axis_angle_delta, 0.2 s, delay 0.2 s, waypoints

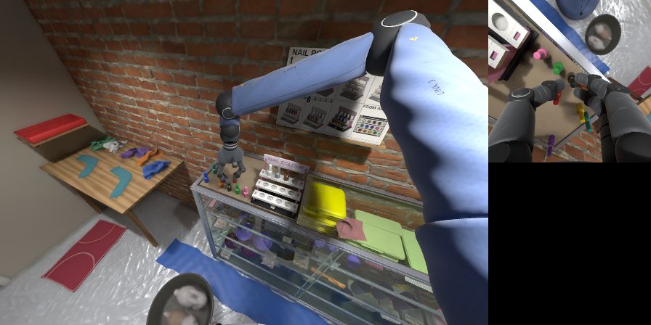R 687 62 1209, -2 4 -100, -24 97 4, 16, tips 0 -20 177, 15 18 178, -15 18 178. Base. Head 0 40. Camera 144 -2 1768, 76 0 -65, 0 -100 0

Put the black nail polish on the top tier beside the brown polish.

position: 0.5 0.6 -1.0; rotation: 0.31 -0.29 0.91 1.7; gripper: 1.6; thumb: 0.0 0.0 0.0; index: 0.0 0.0 0.0; middle: 0.0 0.0 0.0
base: 0.0 0.0 0.0
head: 0.1 0.0
